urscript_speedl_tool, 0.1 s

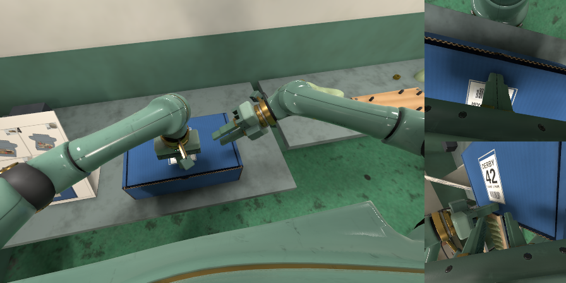R 23 453 302, -81 56 -16, 55 83 12, 32. L -87 522 257, 1 100 -7, -98 0 -19, 0. Base. Head -12 57. Camera 650, 0 84 54, 100 0 0

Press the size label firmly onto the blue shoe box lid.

speedl(in_tool([0.000, 0.000, 0.000, 0.00, 0.00, 0.00]), a=5) # right
rq_move(181) # right
speedl(in_tool([-0.048, -0.010, -0.030, 0.02, -0.12, 0.00]), a=5) # left
rq_move(209) # left
set_base([0.000, 0.000, 0.00])
set_head([0.00, 0.00])
